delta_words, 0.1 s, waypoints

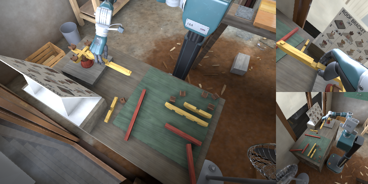R -193 648 546, 3 100 -1, -46 0 -89, 15, tips 14 32 124, 23 62 125, 6 62 125, -10 43 56, -22 42 51. Base. Camera 1707, 0 88 47, 100 0 0

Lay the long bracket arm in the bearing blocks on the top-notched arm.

R left 70 up 13 away 47 tipaway 1 cw 4 tipleft 1 close 14t502514496i500492497m500493497r500500500l500500500 B500500500
